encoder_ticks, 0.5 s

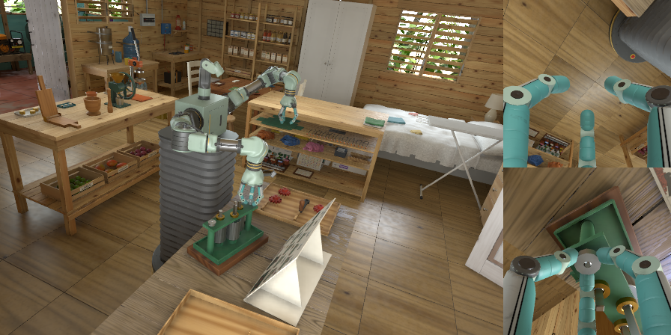R joints 110 59 -109 88 -114 108 -113, 509 -415 183, 0 0 -100, 27 -96 0, 23, tips 0 -20 147, 18 10 147, -16 9 146. L joints 137 51 -114 110 -97 115 -98, 408 276 330, 0 0 -100, -39 -92 0, 46, tips 0 31 146, 27 -15 147, -27 -15 147. Torso joints 426. Base. Camera 931 -1540 910, -32 84 -43, 91 40 10
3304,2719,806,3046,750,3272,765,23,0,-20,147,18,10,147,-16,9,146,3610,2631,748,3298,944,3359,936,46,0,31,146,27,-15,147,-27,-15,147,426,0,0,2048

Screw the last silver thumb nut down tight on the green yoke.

3263,2726,874,3047,705,3314,1588,7,0,-3,138,-5,-3,134,5,-2,133,3612,2629,748,3296,945,3360,934,46,0,31,146,27,-16,146,-27,-15,147,425,0,0,2048
